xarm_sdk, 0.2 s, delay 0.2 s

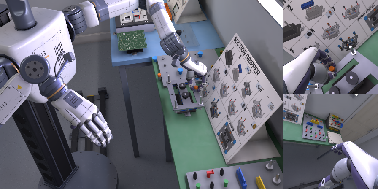R 478 -262 1129, 0 0 -100, 100 0 0, 96, tips 15 -12 123, 21 106 124, 4 106 125, -13 107 122, -28 104 102. L 591 278 897, -2 -7 -100, -93 -35 5, 9, tips 14 -32 125, 24 -58 125, 6 -55 124, -10 -42 57, -21 -42 52. Base. Camera 934 -709 1754, -40 65 -64, 89 45 -10
right.set_servo_cartesian([478.0, -262.4, 1128.7, -180.0, 0.0, 90.0])
right.set_gripper_position(850)
right.move_thumb(15.0, -12.0, 123.1)
right.move_index(21.1, 105.7, 124.2)
right.move_middle(4.0, 106.2, 125.3)
right.move_ring(-12.5, 106.7, 121.6)
right.move_little(-28.1, 104.4, 102.2)
left.set_servo_cartesian([591.0, 278.3, 897.3, 177.3, -3.5, -69.2])
left.set_gripper_position(81)
left.move_thumb(14.3, -32.2, 124.7)
left.move_index(23.7, -58.0, 125.2)
left.move_middle(6.4, -54.6, 124.4)
left.move_ring(-10.0, -42.4, 57.2)
left.move_little(-21.3, -41.6, 52.0)
base.move(0.0, 0.0, 0.0)

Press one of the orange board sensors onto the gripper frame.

right.set_servo_cartesian([477.9, -262.3, 1128.7, -180.0, 0.0, 90.0])
right.move_thumb(14.9, -11.9, 123.1)
right.move_index(21.1, 105.6, 124.3)
right.move_middle(3.9, 106.2, 125.3)
right.move_ring(-12.6, 106.7, 121.6)
left.set_servo_cartesian([591.1, 278.4, 898.6, 177.4, -3.5, -69.2])
left.set_gripper_position(234)
left.move_thumb(14.2, -22.7, 124.8)
left.move_index(23.6, -68.3, 125.3)
left.move_middle(6.4, -66.9, 125.4)
left.move_ring(-9.9, -42.1, 58.7)
left.move_little(-21.3, -39.5, 54.0)
